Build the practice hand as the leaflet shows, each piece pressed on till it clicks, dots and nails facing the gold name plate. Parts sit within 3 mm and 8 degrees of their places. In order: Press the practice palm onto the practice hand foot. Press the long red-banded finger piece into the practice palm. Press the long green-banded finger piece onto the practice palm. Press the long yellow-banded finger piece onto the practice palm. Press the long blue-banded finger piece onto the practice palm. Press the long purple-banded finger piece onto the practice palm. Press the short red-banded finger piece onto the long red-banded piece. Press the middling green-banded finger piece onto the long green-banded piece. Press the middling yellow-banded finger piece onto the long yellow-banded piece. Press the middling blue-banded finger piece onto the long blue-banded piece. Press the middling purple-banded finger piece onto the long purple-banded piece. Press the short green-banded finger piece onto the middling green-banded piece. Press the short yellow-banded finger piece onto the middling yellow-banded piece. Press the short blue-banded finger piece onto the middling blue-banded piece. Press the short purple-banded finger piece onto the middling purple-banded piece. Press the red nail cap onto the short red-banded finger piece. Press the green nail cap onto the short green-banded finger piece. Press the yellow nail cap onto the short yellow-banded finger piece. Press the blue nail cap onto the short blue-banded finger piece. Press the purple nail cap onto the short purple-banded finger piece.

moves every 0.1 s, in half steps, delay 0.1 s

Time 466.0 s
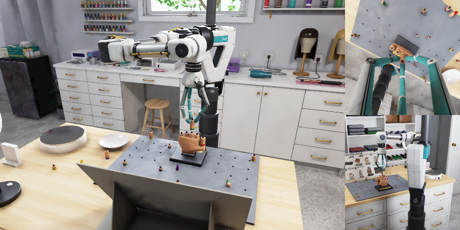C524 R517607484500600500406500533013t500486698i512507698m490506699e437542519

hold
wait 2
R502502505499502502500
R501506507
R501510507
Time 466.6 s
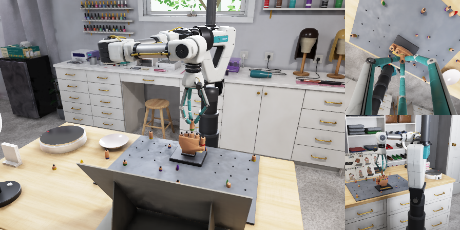C524 R517608484500600500406500533013t500486698i512507698m491506699e436542519

R502512505
R503510504
R503508504
hold
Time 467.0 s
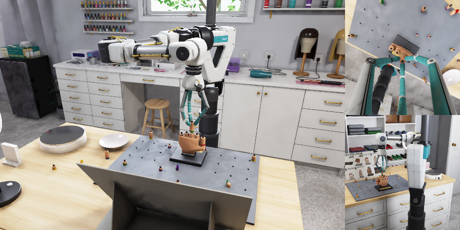C524 R517610485499600500406499534013t500486698i512507698m491506699e437543519

hold
hold
R501498503
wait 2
R501500503t500514495i483488492m516489492
R501502503t500516494i480486490m519487490
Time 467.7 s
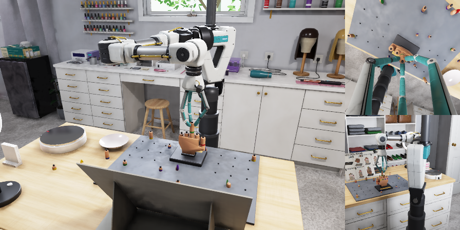C524 R517610484499600500406499534013t500486698i512506698m491505698e437543519

R501508503m520487490
R501510503t500517494m519488491
R501510503
hold
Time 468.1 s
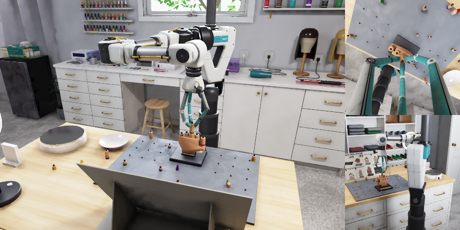C524 R517611485499600500406500534012t500486698i511506698m491505698e436543519

R501506503
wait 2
R501502503t500508497i490493496m510493496
R501500503t500501500i500500501m500500501
R501498503t500499500i501500500m499500500
Rt500499500i501501500m499501500
R501498503t500498499i501501499m499501499
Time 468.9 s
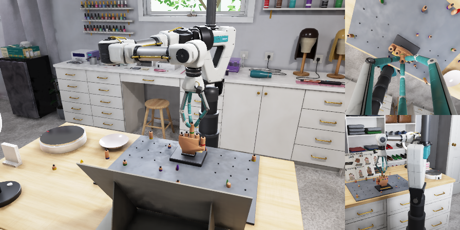C524 R517611484499600500406500534016t500485698i513508698m490506699e436543519

R501494503t500498500i502501500m498501500
R500478504t500498500
R498460508m497502500
R483446521t500498501i502501501m496502501
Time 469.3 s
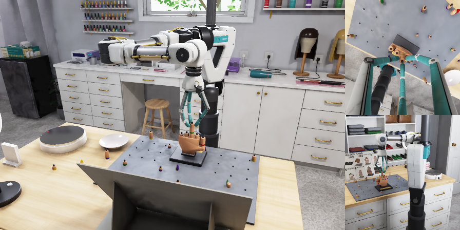C524 R517610484499600500406499534020t500482698i515509698m488507698e436543519

R464446538i502501501m496502501
R438464559t500498501i502501501
R420488579t500498501i502501501m497502501
R411514588m498501500
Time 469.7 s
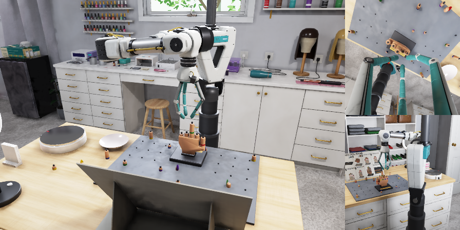C524 R511603490499600499406500534026t500480699i517510699m484510699e432541525

R410530592t500498500i502501500m498501500e427486644
R410542590e435486655
R411548588e445486662
R412554587m499500500
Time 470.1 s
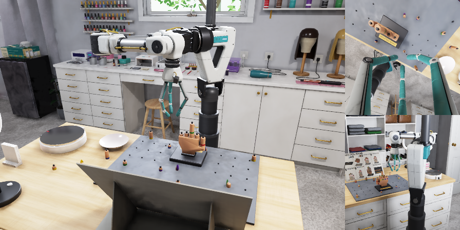C524 R493609506499600499406500534031t500478699i519511699m481511699e418538552

R416560584
R418566583501500498500
R422570580e491480658
R428574572
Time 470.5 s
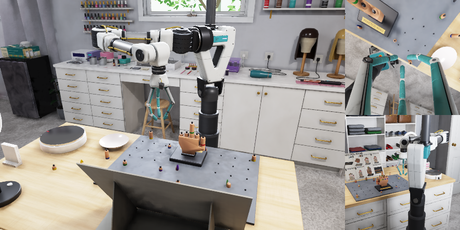C524 R480620519500600499406500534031t500478699i519511699m481511700e414534578

R437574563
R456570546
R473562529
R489542515
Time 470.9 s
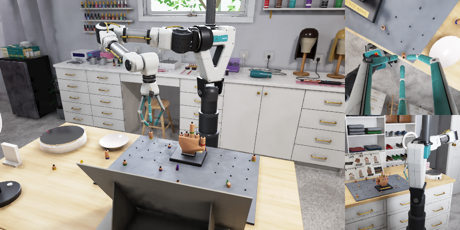C524 R471632528500600499406501534031t500478699i519511699m481511700e415532592

R496526505
hold
hold
hold
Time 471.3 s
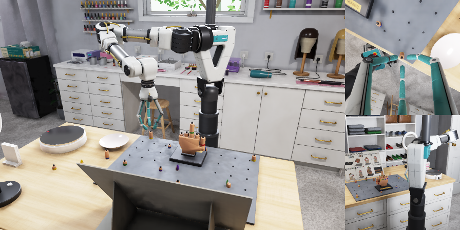C524 R470635529500600500406500534031t500478699i519511699m481511700e415532592

R504498500
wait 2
R504510500500498500500e501508494
R505522498e499512488
R505532498
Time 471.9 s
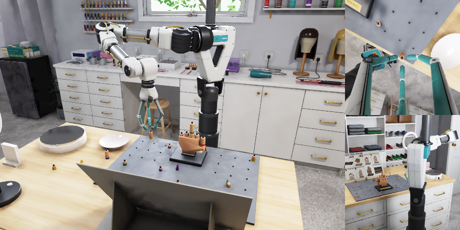C524 R470637529500600500406500533031t500478699i519511699m481511700e415532590

R504534497t500502500i498499500m503499500
R502528501t500505500i496498500m505498500
R502522501i496498500m504498500
Rt500505500i496498500m504497500
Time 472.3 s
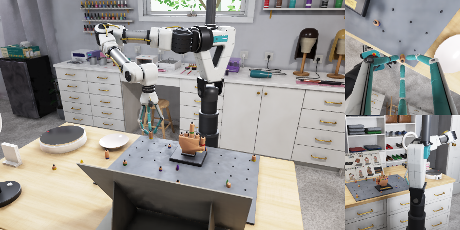C524 R470642528500600500406500533024t500481699i516509699m484509700e414533588

Rt500504500i496498500m504498500
Rt500504499i495497498m505497498
Rt500501500i499499500m502499500
R503494499m499500500
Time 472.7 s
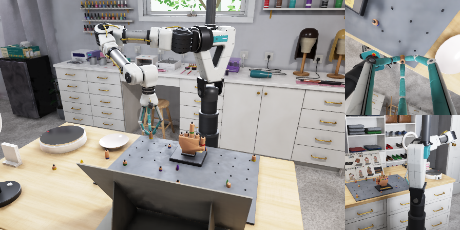C524 R470643528500600500406500533015t500486699i512507699m488507699e414533587

R503488499t500504499i496498499m505497499
R504476502t500508497i490494496m510494496
R504462502t500510497i487492495m514492495
R504448502t500509497e504498529
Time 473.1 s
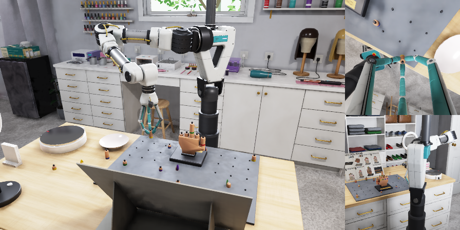C524 R470640528500600500406500533012t500487699i511506699m490506699e415533589

R502442501m512493495
R502454501
Ri487494495
hold
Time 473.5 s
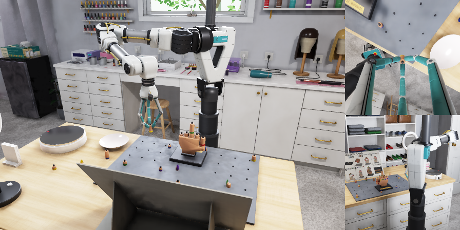C524 R470633528500600499406500533012t500487699i511506699m490506699e415532592

hold
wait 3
R504500497
hold
hold
